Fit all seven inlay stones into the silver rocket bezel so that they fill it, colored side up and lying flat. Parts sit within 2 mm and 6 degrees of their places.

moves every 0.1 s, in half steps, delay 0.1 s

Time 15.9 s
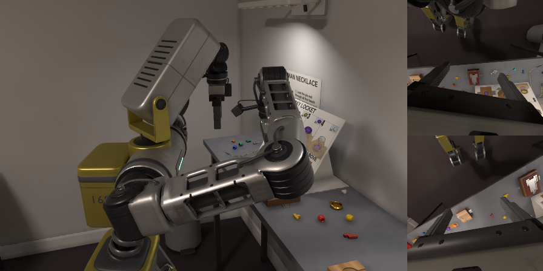C520 R539595455500600500508500600110e532566388 L509586521500600500508500600110e462549572

hold
B500500502
B500500507
B500500513
B499500521
B499500528
B499500534
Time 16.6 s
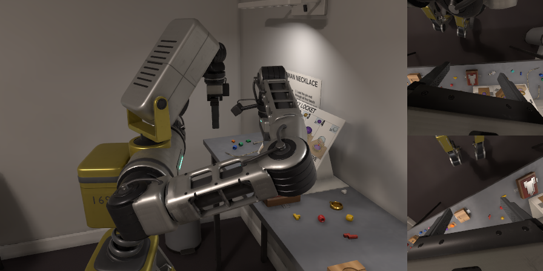C520 R539595458500600500504500600110e534566391 L507586523500600500504500600110e457549572

L499500502 B499500540
B499500547
R499500501 B499500553
B498500558
B498500563
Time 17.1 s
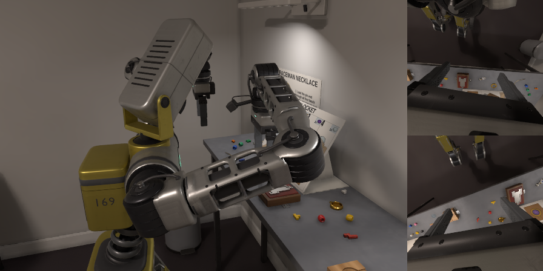C520 R537595472500600500489500599110e543566404 L495586530500600500489500599110e438549571

B498500567
B498500572
R501500502 B498500575
B498500579
B498499581
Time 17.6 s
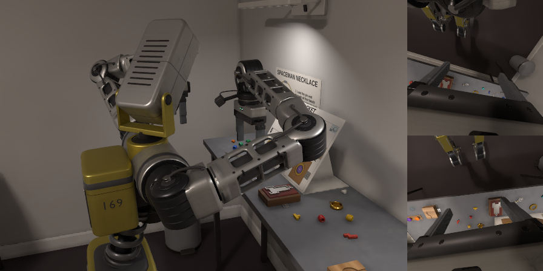C520 R529595492500600500464500593110e552566429 L474586538500600500464500593110e409549563

B498499583
B498500585
B497500586
R498500501 L498500501 B497500587
B498500586
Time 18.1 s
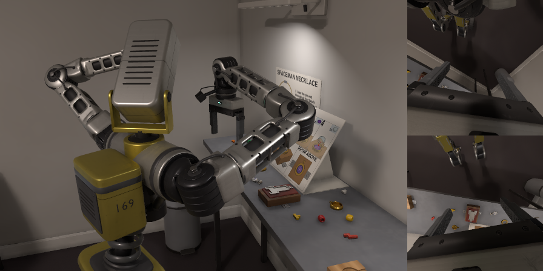C520 R513595514500600500437500578110e554566460 L446586540500600500437500578110e377549544

B498500585
B498500584
B498500583
B498500580
B497500577
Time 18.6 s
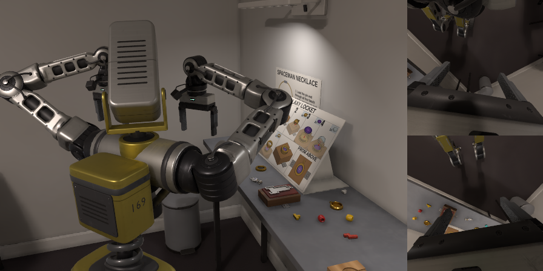C520 R491595529500600500416500554110e546566490 L419586533500600500416500554110e352550516

B498500573
B498500570
B498500565
B498500560
B499499555
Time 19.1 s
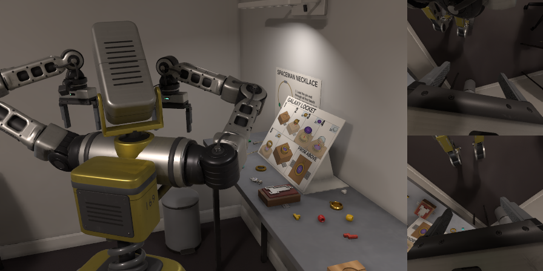C520 R469595536500600500405500530110e533566514 L399586521500600500405500530110e338550486

L502500501 B499499550
R502500501 B499500543
B499500537
B499500531
R503500499 B499500524
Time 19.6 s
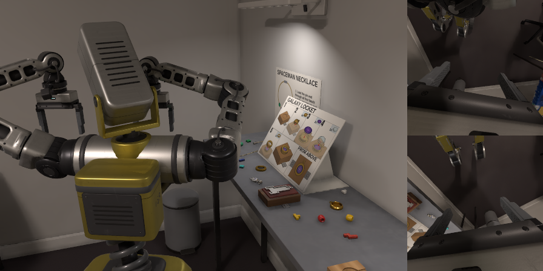C520 R454595537500600500401500513110e521566527 L388586511500600500401500513110e334549466

B499500517
L501500503 B500500510
B501500503
L502500501 B502500494
B505500486
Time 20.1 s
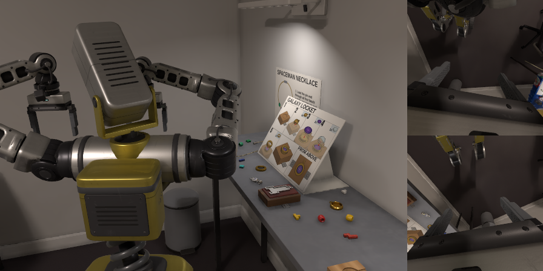C520 R450595537500600500400500507110e517566530 L384586507500600500400500507110e334549459

B509500477
B513500469
B516500460
R502500501 B519499453
L502500501 B521499445
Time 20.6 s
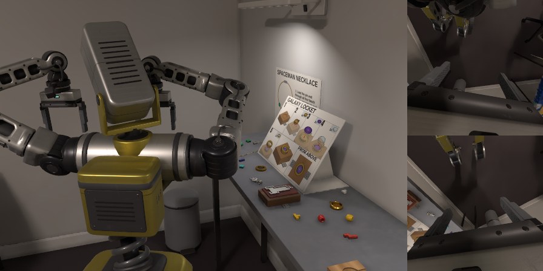C520 R458595542500600500401500517110e524566529 L390586518500600500401500517110e336549475

B524498439
R502500501 B526498433
B528498428
B530498424
B532498420
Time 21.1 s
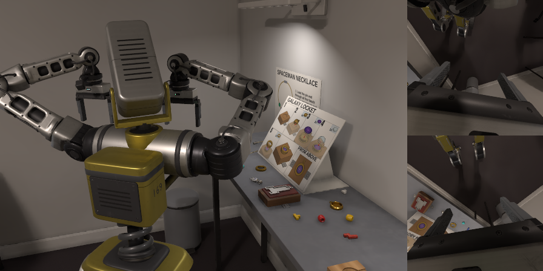C520 R481595551500600500408500539110e543566522 L410586543500600500408500539110e347549514

L501500502 B532498418
B532498416
R500500498 B533497416
B533497416
B532497418
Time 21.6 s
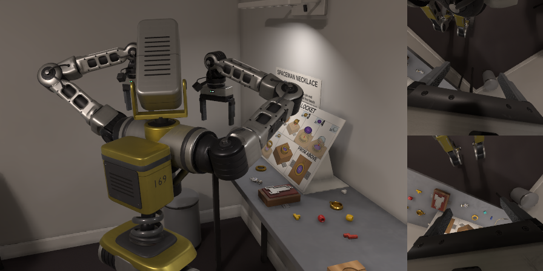C520 R513595553500600500424500565110e564566508 L443586568500600500424500565110e374549559

B531498420
B530498424
B528498428
B526498433
B524499438
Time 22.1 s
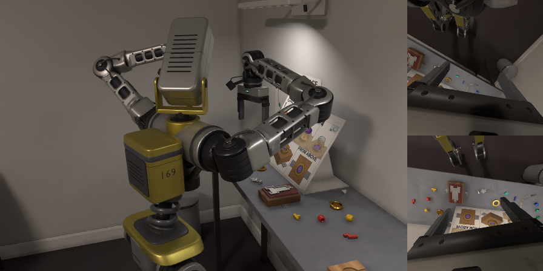C520 R546595546500600500448500585110e580566485 L484586581500600500448500585110e419549596

L497500499 B522499445
B519500452
B516500460
B512500468
R498500501 B509499477
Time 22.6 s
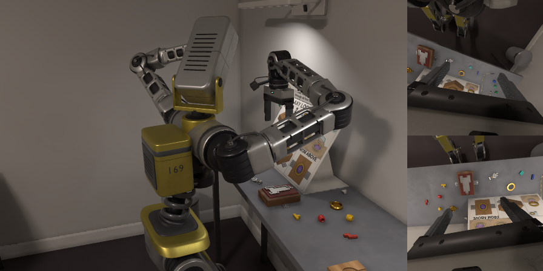C520 R562595538500600500463500593110e585566474 L507586583500600500463500593110e441549608

B506500485
R498500501 L497500499
hold
hold
hold
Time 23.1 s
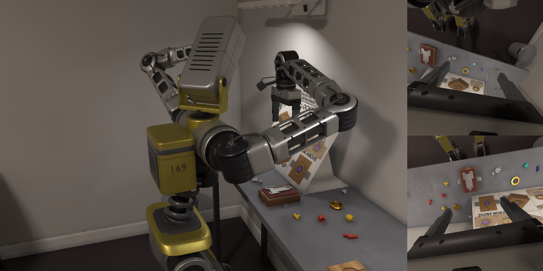C520 R566595535500600500468500595110e586566470 L513586583500600500468500595110e449549611

hold
hold
hold
R502502499500504500460 L505506509500498500460
R505504497500508500460e498488489 L510512520500494500460
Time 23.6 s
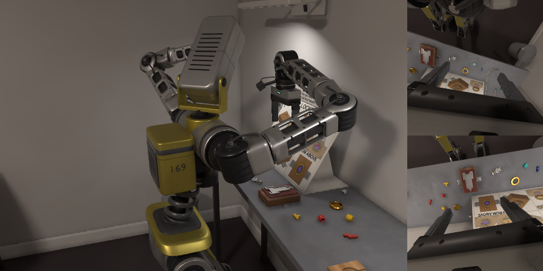C520 R566595535500600500468500595110e586566470 L513586583500600500468500595109e449549611

R509506495500516500460e496476482 L516522537500490500460
R510506494502524499460e493470476 L520532556500486500466
R510510494502530499460e494474475 L528546572500482500500
R513512494500536500460e497484480 L535556584500478500500
R515514493501538502486 L536558590502476499500
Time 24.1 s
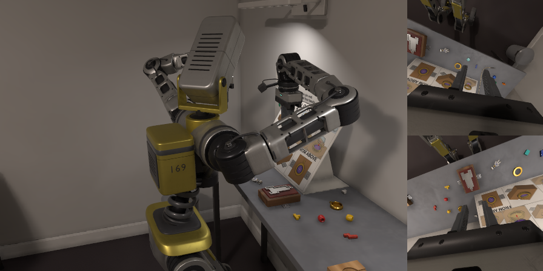C520 R568597533501600501488499599022e585561466 L518594597500600499456500590036e451555616

R515514493503538501500 L535558591502476499500
R514512492502538499500 L537556588502476499500
R514510492500538500500 L539556586503476501500e525510515
R515512493500538500500 L540556588503476501500e529504513
R515514493502538499500 L541554590502476499500e536504513
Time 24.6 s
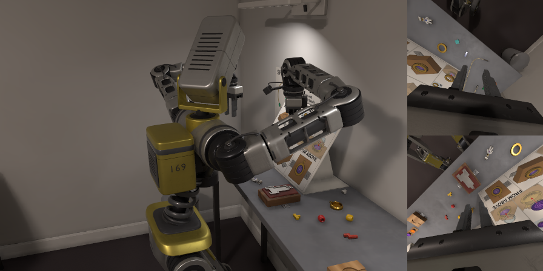C520 R573601531501600501526498596018e585560461 L529611622500600500436500577036e458564623

R514514492502538499500 L543554589500476500500
R514512492503538501500 L543552586502476499500
R514512492503538501500 L543550586502476499500
R514512492501538502500 L543550589502476499500
R514514492501538502500 L543554589502476499500
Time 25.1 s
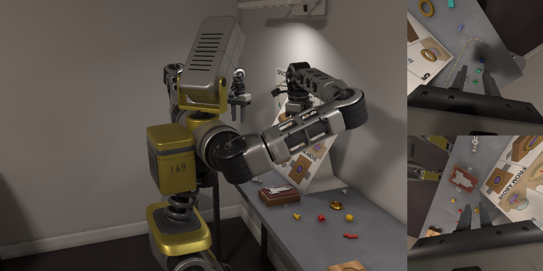C520 R576604529502600503556497583018e586561458 L539624643499600499422500562036e468563626

R515514493501538502500 L543556586502476499500
R515514491502538499500e499496487 L539560579501478497500
R515514491502538499500e498494482 L538566573501478497500
R514512492503538501500 L533570566502478499500
R515512493501538502500 L531570558503480498500
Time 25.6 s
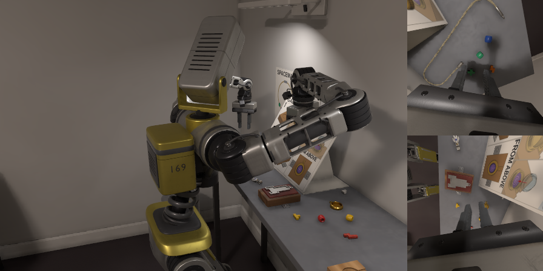C520 R580608527502600504581496558018e586560454 L548640664499600499410500544036e488565628

R515512491501538502500 L524562544502484496500
R515512491503538501500 L515548528501488497500
R515514491503538501500 L510530513
R515516491501538502500 L508516505502496499500
R515514491501538502500e504512488
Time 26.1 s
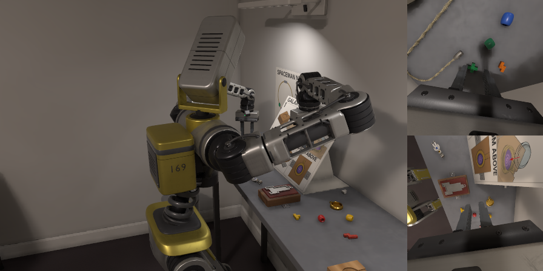C520 R584612525502600505596497526018e586561451 L552653673500600500406500534036e501574628

R514512492503538501500
R514512492503538501500
R514512492503538501500
R515514493501538502500
R515514493501538502500
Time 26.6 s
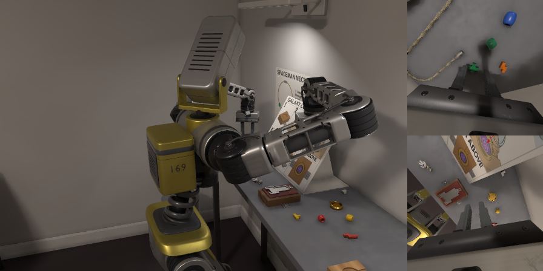C520 R588615523503600506600497491018e587563448 L553653673500600500406500533036e501574628

R516514495503538501500
R514512496503538501500
R515512493501538502500
R516512492501538502500
R516512492504538502500
